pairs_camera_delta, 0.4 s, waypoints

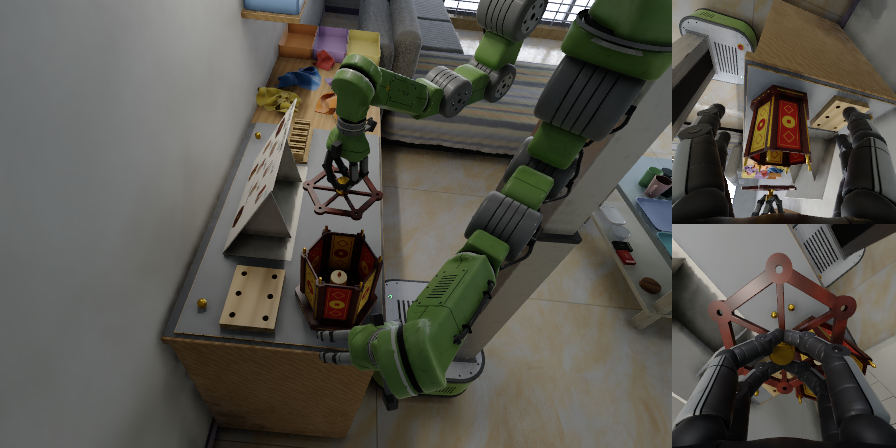R 19 -99 864, -8 66 74, 77 51 -38, 0, tips 20 -6 144, 18 5 144, -18 4 144, -18 -7 145. L 49 215 677, -17 22 96, -98 10 -19, 126, tips 18 74 147, 18 -74 147, -18 -74 147, -18 74 147. Base. Camera 1645, 8 -67 -74

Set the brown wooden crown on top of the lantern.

R: position x=+2 y=+99 z=-82 rotation rx=-0.1 ry=-2.9 rz=-2.8 thumb thumb_x=-2 thumb_y=+15 thumb_z=-9 index index_x=+0 index_y=-26 index_z=-16 middle middle_x=+0 middle_y=-25 middle_z=-15 ring ring_x=+0 ring_y=+28 ring_z=-17 | L: position x=+0 y=+0 z=+0 thumb thumb_x=+0 thumb_y=+0 thumb_z=+0 index index_x=+0 index_y=+0 index_z=+0 middle middle_x=+0 middle_y=+0 middle_z=+0 ring ring_x=+0 ring_y=+0 ring_z=+0 | base forward=+0 left=+0 turn_left=+0.0
